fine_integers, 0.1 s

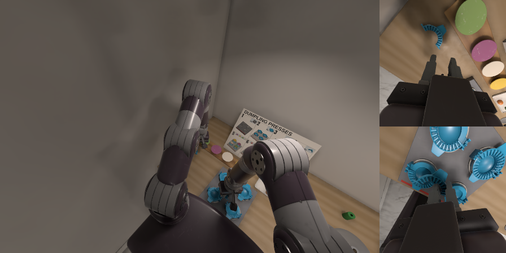R 293 62 97, 0 0 -100, 70 -72 0, 17. L 430 339 97, 0 0 -100, 66 -75 0, 30. Base. Camera 1 56 876, 50 42 -76, 65 -76 0
29325,6242,9708,29095,11841,-13,1684,42975,33865,9738,29417,11020,-13,2987,0,0,0

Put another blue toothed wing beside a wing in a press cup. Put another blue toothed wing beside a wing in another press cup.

29349,6195,9698,29113,11849,-16,796,42997,33824,9739,29433,11022,-15,2987,-867,2456,13
